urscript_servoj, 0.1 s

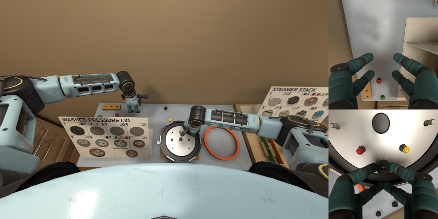R joints 46 47 -87 117 45 -80 32, 341 -155 90, 6 -6 -100, 74 68 0, 18, tips 18 -17 130, 19 18 130, -19 5 126, -19 -5 126. L joints 81 42 -107 98 79 -69 58, 460 170 156, 0 0 -100, -100 3 0, 34, tips 18 25 131, 19 -25 131, -19 -25 131, -19 25 131. Torso joints 906. Base. Head 0 60. Camera 121 0 729, 49 0 -87, 0 -100 0
servoj([0.8038, 0.8218, -1.5198, 2.0376, 0.7891, -1.4012, 0.5508]) # right
rq_move(213) # right
set_thumb([0.018, -0.017, 0.130]) # right
set_index([0.019, 0.018, 0.130]) # right
set_middle([-0.019, 0.005, 0.126]) # right
set_ring([-0.019, -0.005, 0.126]) # right
servoj([1.4155, 0.7264, -1.8597, 1.7120, 1.3855, -1.2036, 1.0083]) # left
rq_move(177) # left
set_thumb([0.018, 0.025, 0.131]) # left
set_index([0.019, -0.025, 0.131]) # left
set_middle([-0.019, -0.025, 0.131]) # left
set_ring([-0.019, 0.025, 0.131]) # left
set_torso([0.906])
set_base([0.000, 0.000, 0.0000])
set_head([-0.0006, 1.0523])

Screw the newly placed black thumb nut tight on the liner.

servoj([0.6908, 0.8070, -1.3956, 2.0358, 0.7829, -1.5011, 1.1359]) # right
rq_move(247) # right
set_thumb([0.018, 0.004, 0.120]) # right
set_index([0.019, -0.015, 0.112]) # right
set_middle([-0.019, -0.013, 0.114]) # right
set_ring([-0.019, 0.013, 0.114]) # right
servoj([1.4157, 0.7268, -1.8600, 1.7135, 1.3846, -1.2037, 1.0096]) # left
rq_move(178) # left
set_thumb([0.018, 0.026, 0.131]) # left
set_middle([-0.019, -0.024, 0.131]) # left
set_base([0.000, 0.000, 0.0001])
